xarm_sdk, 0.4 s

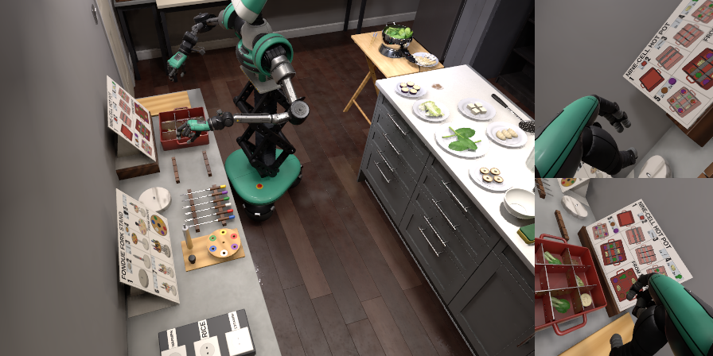R 436 -123 245, 20 -5 -98, 85 50 15, 37, tips 15 11 113, 15 83 114, 6 44 74, -10 40 65, -21 39 59. L 541 348 234, 67 0 -74, -70 34 -63, 31, tips 15 -24 124, 23 -70 125, 6 -70 125, -10 -40 66, -22 -38 59. Base. Camera 767 1719 1435, -29 -61 -74, -90 43 0
right.set_servo_cartesian([436.3, -123.0, 245.3, 171.4, 8.0, 119.2])
right.set_gripper_position(330)
right.move_thumb(15.0, 11.1, 113.0)
right.move_index(14.8, 82.9, 114.4)
right.move_middle(6.3, 43.7, 74.0)
right.move_ring(-9.9, 40.2, 65.5)
right.move_little(-21.2, 39.2, 59.4)
left.set_servo_cartesian([540.9, 347.5, 233.8, -139.7, 13.4, -105.0])
left.set_gripper_position(273)
left.move_thumb(15.0, -24.0, 124.3)
left.move_index(23.4, -69.8, 125.2)
left.move_middle(6.4, -70.0, 125.3)
left.move_ring(-9.8, -40.4, 66.2)
left.move_little(-21.5, -38.5, 59.0)
base.move(0.0, 0.0, 0.0)

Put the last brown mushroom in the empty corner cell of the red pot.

right.set_servo_cartesian([437.9, -124.9, 246.6, 171.0, 8.1, 119.0])
right.set_gripper_position(331)
right.move_thumb(14.9, 11.4, 112.6)
right.move_index(14.8, 82.6, 114.0)
right.move_middle(6.3, 43.7, 74.1)
right.move_ring(-9.9, 40.2, 65.9)
right.move_little(-20.9, 39.1, 59.4)
left.set_servo_cartesian([541.0, 347.8, 233.6, -139.8, 13.4, -104.9])
left.set_gripper_position(276)
left.move_thumb(15.0, -24.2, 124.3)
left.move_index(23.4, -69.6, 125.2)
left.move_middle(6.4, -69.3, 125.2)
left.move_ring(-9.8, -40.5, 65.7)
left.move_little(-21.3, -38.5, 59.1)
